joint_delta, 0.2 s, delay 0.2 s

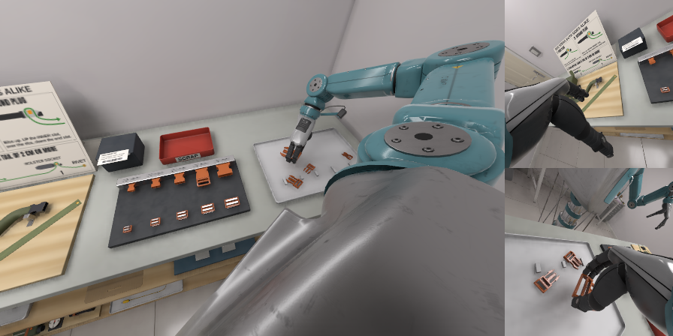R joints 74 96 -95 93 130 -73 -113, 279 -481 58, 1 1 -100, -8 100 1, 45, tips 15 10 125, 23 70 125, 7 71 126. L joints 52 36 -24 129 41 -115 44, 462 226 227, 0 0 -100, -100 0 0, 96, tips 15 12 123, 21 -106 124, 4 -106 125. Torso joints 329. Base. Head -49 52. Camera 110 -57 529, 41 -47 -78, -75 -66 0

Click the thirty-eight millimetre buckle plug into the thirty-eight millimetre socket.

R475541506687463707726485t501516499i499494499m500492498
